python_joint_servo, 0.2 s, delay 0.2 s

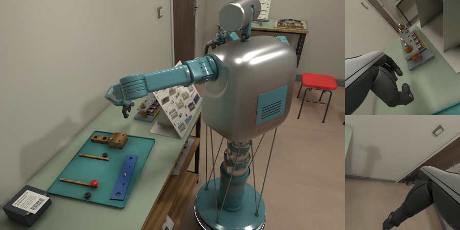R joints 48 18 -23 116 20 -112 30, 515 -181 242, 0 0 -100, 100 0 0, 96, tips 15 -12 123, 21 106 124, 4 106 125. L joints 51 98 -76 100 133 -32 -66, 369 481 109, 4 -3 -100, -80 60 -4, 13, tips 18 -27 107, 17 -67 108, 6 -43 74. Torso joints 346. Base. Camera -771 836 898, 72 -40 -57, -50 -86 -3
right.servo_j([0.839, 0.310, -0.395, 2.017, 0.352, -1.960, 0.527])
right.gripper.move(0.096)
right.move_thumb(0.015, -0.012, 0.123)
right.move_index(0.021, 0.106, 0.124)
right.move_middle(0.004, 0.106, 0.125)
left.servo_j([0.895, 1.716, -1.333, 1.751, 2.322, -0.562, -1.147])
left.gripper.move(0.013)
left.move_thumb(0.018, -0.027, 0.107)
left.move_index(0.017, -0.067, 0.108)
left.move_middle(0.006, -0.043, 0.074)
torso.move(0.346)
base.move(0.000, 0.000, 0.000)

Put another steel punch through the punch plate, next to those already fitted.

right.servo_j([0.842, 0.310, -0.395, 2.018, 0.352, -1.964, 0.527])
left.servo_j([1.144, 1.822, -1.754, 1.605, 2.669, -0.457, -1.406])
left.move_thumb(0.017, -0.026, 0.106)
torso.move(0.345)
